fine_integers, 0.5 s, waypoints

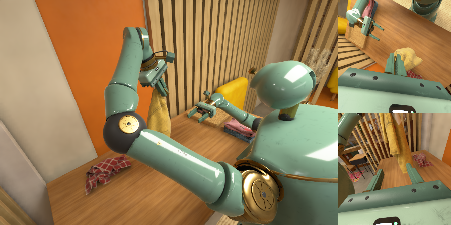R 501 -48 1027, 0 99 -12, 100 0 0, 62. L 484 156 1244, -4 -41 -91, -28 88 -38, 5. Base. Camera 37 504 1477, 67 -55 -50, -66 -75 -6
50069,-4796,102668,-12961,-13004,-11442,6237,48376,15559,124403,4121,-29501,6173,549,0,0,0

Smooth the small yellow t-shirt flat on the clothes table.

50119,-4425,101358,-13246,-13300,-11239,7241,47981,16069,124161,597,-31076,4484,320,-2,-13,0
